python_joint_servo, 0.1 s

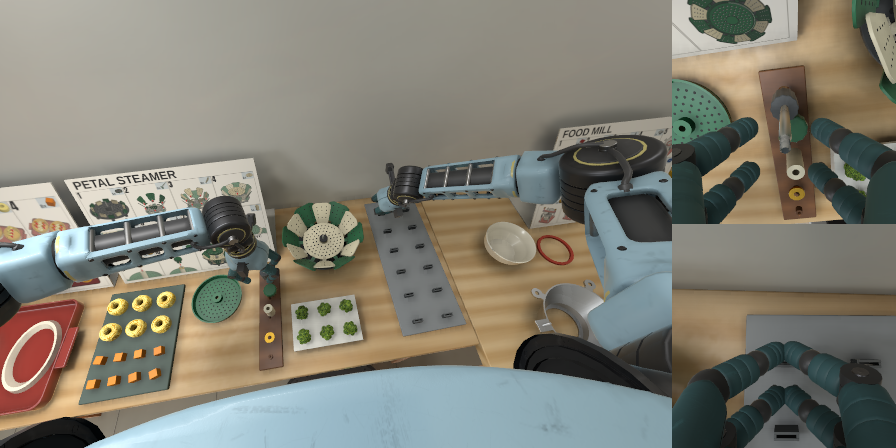R joints 80 39 -120 84 -124 39 -24, 570 -228 67, 42 1 -91, 4 -100 0, 0, tips 18 -5 131, 19 6 132, -19 6 131, -19 -5 131. L joints 68 44 -97 111 -114 76 -26, 389 136 113, -1 0 -100, -13 -99 0, 36, tips 19 26 131, 19 -26 131, -19 -26 131, -19 26 130. Torso joints 838. Base. Head -9 57. Camera 124 -11 705, 53 -8 -84, -15 -99 0
right.servo_j([1.396, 0.687, -2.099, 1.458, -2.168, 0.673, -0.411])
right.gripper.move(0.000)
right.move_thumb(0.018, -0.005, 0.131)
right.move_index(0.019, 0.006, 0.132)
right.move_middle(-0.019, 0.006, 0.131)
right.move_ring(-0.019, -0.005, 0.131)
left.servo_j([1.178, 0.763, -1.687, 1.941, -1.982, 1.324, -0.454])
left.gripper.move(0.036)
left.move_thumb(0.019, 0.026, 0.131)
left.move_index(0.019, -0.026, 0.131)
left.move_middle(-0.019, -0.026, 0.131)
left.move_ring(-0.019, 0.026, 0.130)
torso.move(0.838)
base.move(0.000, 0.000, 0.000)
head.move(-0.152, 0.998)

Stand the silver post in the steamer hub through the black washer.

right.servo_j([1.396, 0.688, -2.099, 1.459, -2.170, 0.673, -0.410])
right.move_thumb(0.018, 0.001, 0.128)
right.move_index(0.019, -0.004, 0.127)
right.move_middle(-0.019, -0.003, 0.127)
right.move_ring(-0.019, 0.004, 0.127)
left.servo_j([1.143, 0.743, -1.706, 1.899, -2.021, 1.283, -0.456])
left.gripper.move(0.033)
left.move_thumb(0.019, 0.027, 0.131)
left.move_index(0.019, -0.025, 0.131)
left.move_middle(-0.019, -0.026, 0.132)
left.move_ring(-0.019, 0.027, 0.130)
head.move(-0.150, 0.998)
